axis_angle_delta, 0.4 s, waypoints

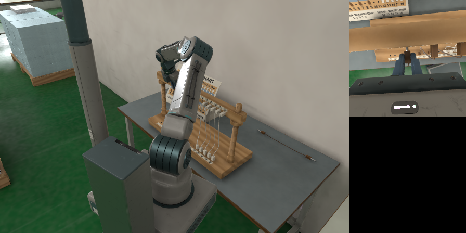R 602 363 336, 32 -9 -94, -26 -97 0, 13. Base. Camera -422 -364 977, 68 49 -55, 58 -81 0

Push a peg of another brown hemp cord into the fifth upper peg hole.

position: 1.1 -0.3 0.0; rotation: 0.10 -0.94 0.32 0.8; gripper: 0.0
